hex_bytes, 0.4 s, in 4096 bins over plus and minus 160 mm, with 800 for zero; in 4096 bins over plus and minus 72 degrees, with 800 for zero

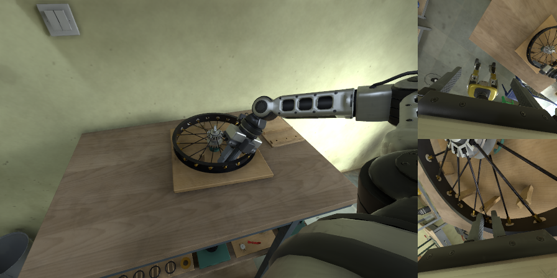R 50 430 414, -52 83 -18, 80 55 24, 18. L -266 -4 163, 0 100 0, 77 0 64, 110. Base. Head -39 39. Camera 506, 0 63 78, 100 0 0

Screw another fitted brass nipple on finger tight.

7FD7E881B4337F88C0E32800800800800800800000800800800800800
